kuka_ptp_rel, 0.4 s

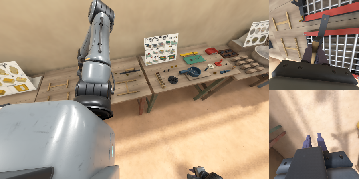R joints 58 10 -79 42 -69 -24 114, 554 -130 780, 0 0 -100, 0 -100 0, 24. L joints -18 114 -113 112 15 -1 -16, -239 614 974, -42 6 -91, 90 -13 -42, 19. Torso joints 498. Base. Head 85 58. Camera 166 69 1617, 5 53 -85, 100 -9 0

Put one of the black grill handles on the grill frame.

R: PTP_REL {A1 -0.02, A2 0.03, A3 0.00, A4 0.06, A5 -0.01, A6 -0.02, A7 0.03}
L: PTP_REL {A1 1.06, A2 -7.87, A3 -12.02, A4 -2.34, A5 10.42, A6 0.80, A7 8.54}
L: GRIP(0.3)
